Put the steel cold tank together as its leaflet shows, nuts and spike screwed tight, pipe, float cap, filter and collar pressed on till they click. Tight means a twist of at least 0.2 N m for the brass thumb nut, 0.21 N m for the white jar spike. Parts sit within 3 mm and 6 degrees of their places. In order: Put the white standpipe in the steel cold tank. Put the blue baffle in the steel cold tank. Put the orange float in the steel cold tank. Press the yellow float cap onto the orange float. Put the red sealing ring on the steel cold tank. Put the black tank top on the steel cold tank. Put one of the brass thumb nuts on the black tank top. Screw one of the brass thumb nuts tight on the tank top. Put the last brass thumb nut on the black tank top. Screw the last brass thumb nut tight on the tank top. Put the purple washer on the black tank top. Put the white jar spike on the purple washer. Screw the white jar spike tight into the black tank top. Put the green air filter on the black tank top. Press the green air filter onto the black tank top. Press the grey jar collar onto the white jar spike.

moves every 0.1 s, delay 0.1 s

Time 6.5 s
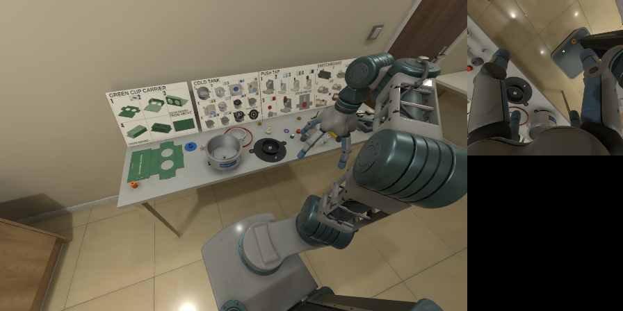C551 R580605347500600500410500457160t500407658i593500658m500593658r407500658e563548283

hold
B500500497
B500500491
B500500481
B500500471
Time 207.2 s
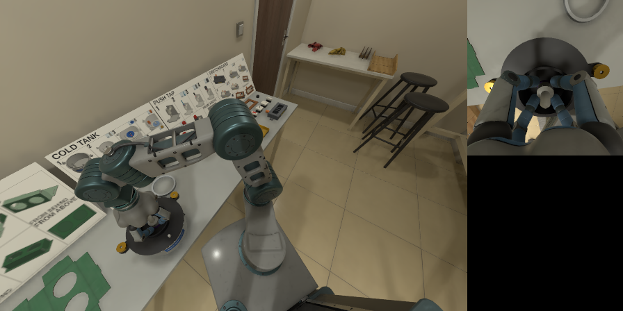C551 R432635290500600500600500502036t500473657i527500657m500527657r472500657e500553309

R500501500500502499500t500504500i496500500m500495500r505500500
R500501499500504499500
R500501499500507500500t500504500r505500500
R500500500500512500500t500504500i496500500m500499500r505500500
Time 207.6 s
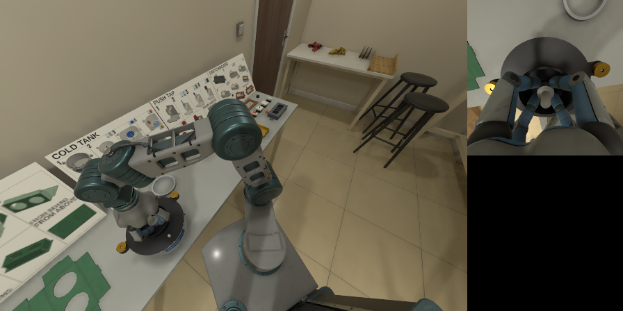C551 R432635290500600500600500498030t500476657i525500657m500525658r476500658e499553309

R500500500500528500500t500504501i501500501m500500499r501500500
R500500500500546500500t500499500i499500500m500498499r502500499e501504499
R500500500500555500500t500502498i494500497m500492497r507500497e502504498
R501500500500557500500t500505496i487500494m500486494r512500494
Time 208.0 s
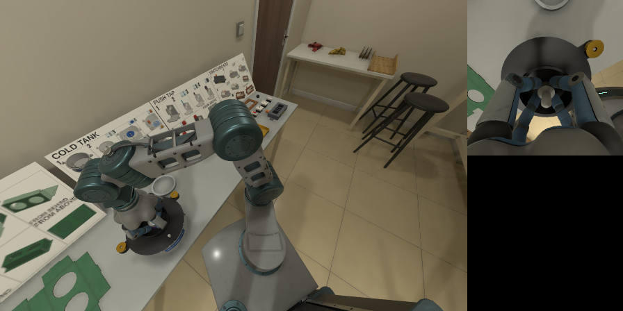C551 R432635290500600500588500452029t500477658i525500658m500525657r477500658e500553309

R500500500500558500500t500509496i485500493m500485494r514500493
R500499500500558500500
R500499500500557500500r513500494
R500499500499557500500
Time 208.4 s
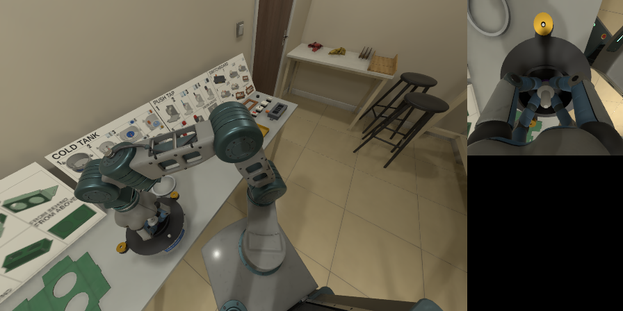C551 R432636290500600500524500403026t500478657i524500657m500523657r478500657e500554308

R500499500499557500500
R500499499500557500500
R499499499500557500500e501504498
R499499499500557500500e501505498
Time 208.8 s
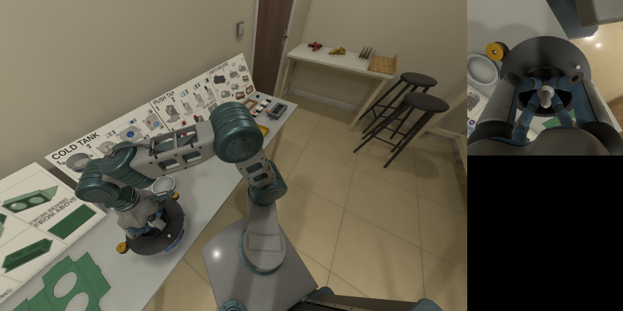C551 R432636290500600500454500411026t500478657i523500657m500523657r478500657e500554308

R499499499500557500500e501504499
R499499499500557500500e501502499
R499499499500557501500
R499499499499558501500
